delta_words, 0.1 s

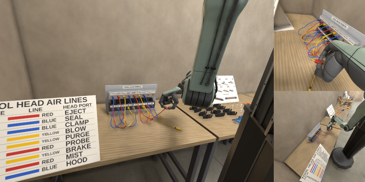R 220 366 726, -10 95 -30, -83 9 56, 1, tips 22 41 128, 25 68 130, 8 54 76, -13 51 67. Base. Camera 491, 2 32 95, 100 -6 0

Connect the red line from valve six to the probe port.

R left 8 up 10 away 10 tipnear 2 cw 13 close 1t501506498i501494497m500499501r500499501 B500500500
